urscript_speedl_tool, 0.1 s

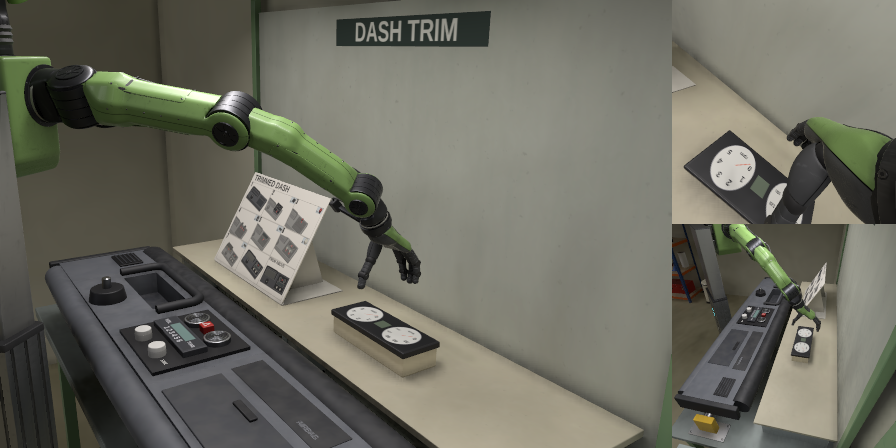R 111 479 1256, -8 99 -7, 76 11 64, 96, tips 15 -20 119, 21 114 119, 4 115 121, -12 115 117. Base. Camera 1505, 0 27 96, 100 -1 0

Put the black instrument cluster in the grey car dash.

speedl(in_tool([-0.007, 0.013, 0.106, 0.00, 0.00, 0.00]), a=5)
rq_move(0)
set_thumb([0.000, 0.000, 0.000])
set_index([0.000, 0.000, 0.000])
set_middle([0.000, 0.000, 0.000])
set_ring([0.000, 0.000, 0.000])
set_base([0.000, 0.000, 0.00])
